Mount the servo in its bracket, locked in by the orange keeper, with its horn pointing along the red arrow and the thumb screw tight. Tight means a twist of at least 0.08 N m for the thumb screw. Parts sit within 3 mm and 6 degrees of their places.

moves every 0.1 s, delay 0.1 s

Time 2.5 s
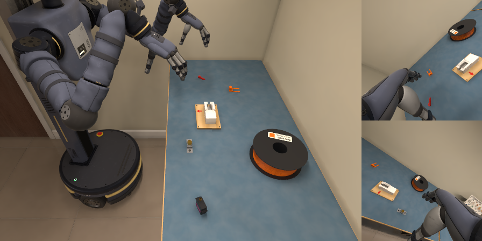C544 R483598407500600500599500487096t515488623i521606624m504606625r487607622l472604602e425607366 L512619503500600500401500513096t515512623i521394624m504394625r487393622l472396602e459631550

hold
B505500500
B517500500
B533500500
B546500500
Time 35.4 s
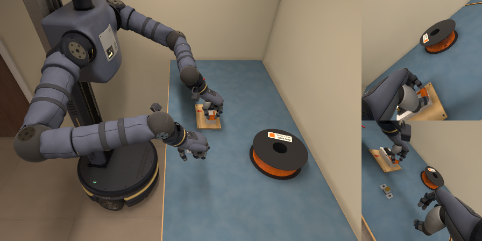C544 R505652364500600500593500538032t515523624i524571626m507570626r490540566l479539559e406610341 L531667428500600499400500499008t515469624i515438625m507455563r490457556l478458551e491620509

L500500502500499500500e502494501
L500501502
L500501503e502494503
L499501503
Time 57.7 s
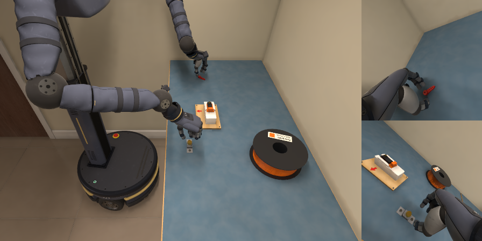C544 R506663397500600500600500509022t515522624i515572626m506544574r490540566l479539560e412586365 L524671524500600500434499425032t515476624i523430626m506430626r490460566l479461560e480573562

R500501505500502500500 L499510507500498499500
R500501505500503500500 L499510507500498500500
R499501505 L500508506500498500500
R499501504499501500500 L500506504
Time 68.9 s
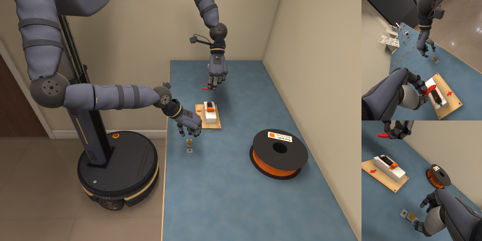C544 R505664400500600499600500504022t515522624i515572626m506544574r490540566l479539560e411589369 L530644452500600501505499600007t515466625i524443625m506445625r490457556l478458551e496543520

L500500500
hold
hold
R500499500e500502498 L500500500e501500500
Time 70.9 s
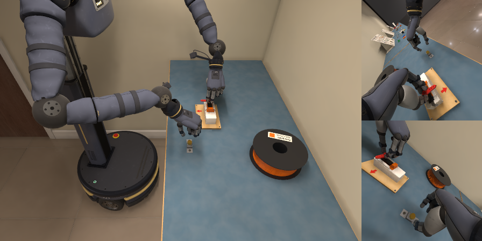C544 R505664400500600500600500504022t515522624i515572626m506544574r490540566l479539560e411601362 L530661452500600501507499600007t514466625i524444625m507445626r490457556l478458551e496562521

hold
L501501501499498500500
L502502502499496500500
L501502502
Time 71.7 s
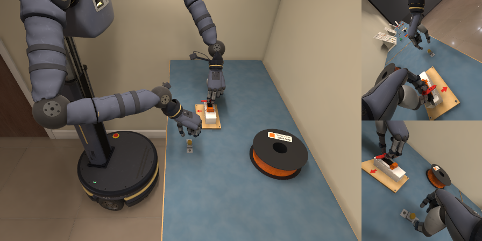C544 R505664400500600500600500504022t515522624i515572626m506544574r490540566l479539560e411601362 L530663452500600500503500600007t514466625i524444625m507445626r490457556l478458551e496563522

hold
Lt503484495
L500501500500499500500
hold
L499501500e499504503
L499501501
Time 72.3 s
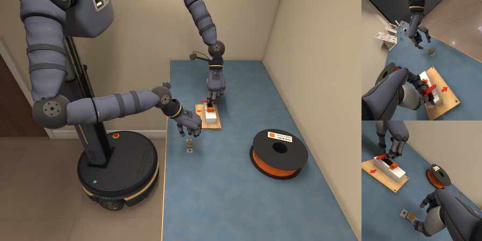C544 R505664400500600500600500504022t515522624i515572626m506544574r490540566l479539560e411601362 L531663452500600500503500600007t515466625i524444625m507445626r490457556l478458551e496563522

L500502501
Le499505503
hold
L501501500
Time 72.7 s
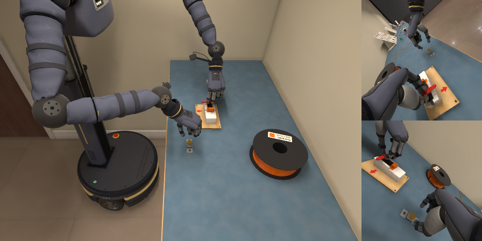C544 R505664400500600500600500504022t515522624i515572626m506544574r490540566l479539560e411601362 L530663452500600500503500600007t515466625i524444625m507445626r490457556l478458551e496565524

Le499504502
hold
L500501501
Le499504503
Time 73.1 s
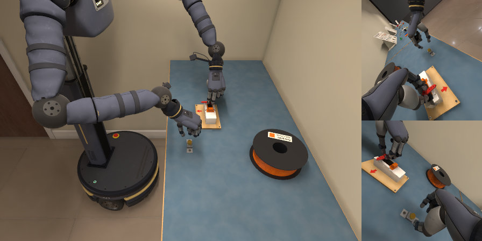C544 R505664400500600500600500504022t515522624i515572626m506544574r490540566l479539560e411601362 L531664452500600500503500600007t515466625i524444625m507445626r490457556l478458551e496567524

L500501500
hold
L500501500e499504502
hold
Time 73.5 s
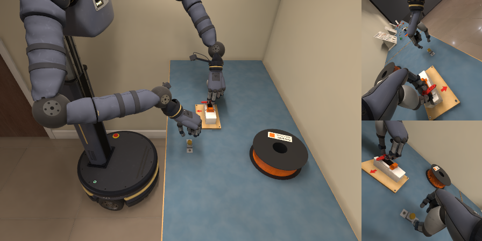C544 R505664400500600500600500504022t515522624i515572626m506544574r490540566l479539560e411601362 L531664452500600500503500600007t515466625i524444625m507445625r490457556l478458551e495568525

L500502501
Le499505503
L500502501
L500500500e501497498
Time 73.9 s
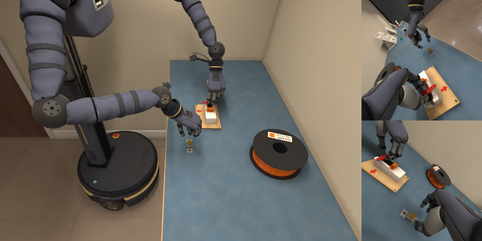C544 R505664400500600500600500504022t515522624i515572626m506544574r490540566l479539560e411601362 L531664452500600500503500600007t515466625i524444625m507445625r490457556l478458551e495569526

hold
hold
hold
hold
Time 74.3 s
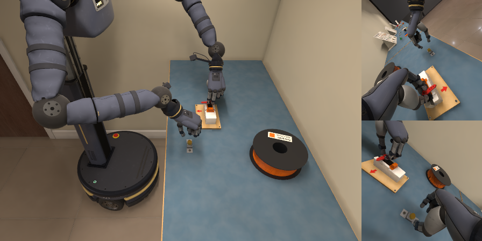C544 R505664400500600500600500504022t515522624i515572626m506544574r490540566l479539560e411601362 L531664452500600500503500600007t515466625i524444625m507445625r490457556l478458551e495568526

Lt501484495i498508497
L500501501
L499502501
hold
L500503501e498506503
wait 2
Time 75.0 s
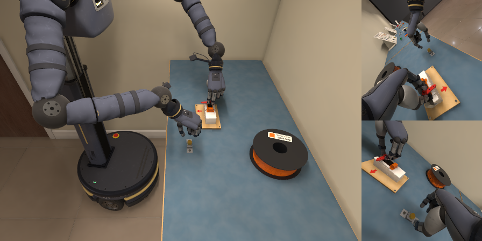C544 R505664400500600500600500504022t515522624i515572626m506544574r490540566l479539560e411601362 L531664452500600500503500600007t515466625i523443625m507445625r490457556l478458551e495569526

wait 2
L499503501
L499504501
hold
L500505500
hold
L499506501
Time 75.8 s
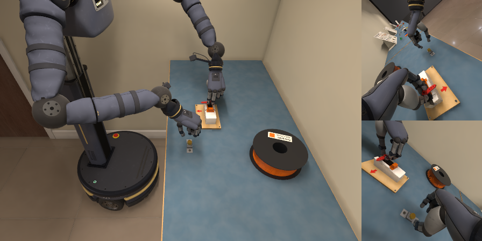C544 R505664400500600500600500504022t515522624i515572626m506544574r490540566l479539560e411601362 L531664452500600500503500600007t515466625i523444625m507446625r490457556l478458551e495570526

L500501500
hold
hold
L500501500
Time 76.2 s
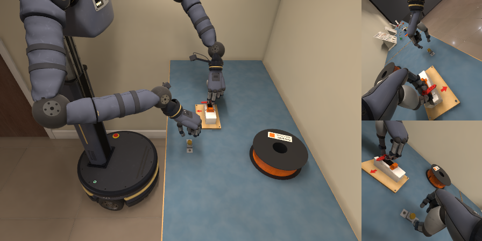C544 R505664400500600500600500504022t515522624i515572626m506544574r490540566l479539560e411601362 L531664452500600500503500600007t515466625i523444625m507446625r490457556l478458551e495570526

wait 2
Rt500502500i500497499 Lt500492498i499504499m500503499
Rt500509499i501490498m500500498r500500498l500500498 L499500501t500499500i500500501m500500501
Rt500503500i500497500m499500500r500500499l500500499 Lt500501500i500499500m500498500
Rt501509498i501491498m500500498r500500498l500500498 L500501500t500503499i500497499m500497499
Rt499497501i499503501m500500501r500500501l500500501 Lt500504499i500496499m500496499
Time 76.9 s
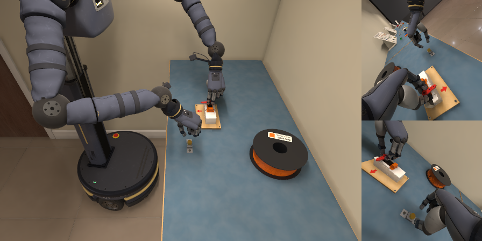C544 R505664400500600500600500504013t515527624i516566624m506544573r490540565l479539559e411601362 L530664452500600500503500600010t515468625i524442626m507444626r490457556l478458551e495569527

Lt500507500i500491500m500489500r500501502l500501501
Rt499495501 Lt500505500i500492501m500490500r500503503l501503503
Li500495501r500502506l501502505
Ri500501500 Lm500498500r500501504l500501503
